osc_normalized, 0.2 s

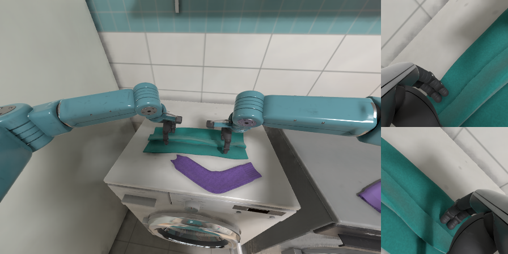R 560 -70 29, -12 0 -99, 99 -1 -12, 62, tips 15 8 124, 21 85 125, 4 86 125. L 570 155 29, -12 1 -99, -99 1 12, 62, tips 15 -8 124, 21 -85 125, 4 -86 125. Base. Head 9 40. Camera 206 13 397, 76 11 -65, 15 -99 0

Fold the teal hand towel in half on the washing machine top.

[-0.044, 0.005, 0.003, 0.000, 0.000, 0.000, -0.29, 0.000, 0.000, 0.000, 0.000, 0.000, 0.000, 0.000, 0.000, 0.000, -0.043, -0.002, 0.001, 0.000, 0.000, 0.000, -0.30, 0.000, 0.000, 0.000, 0.000, 0.000, 0.000, 0.000, 0.000, 0.000, 0.000, 0.000, 0.000, 0.000, 0.000]
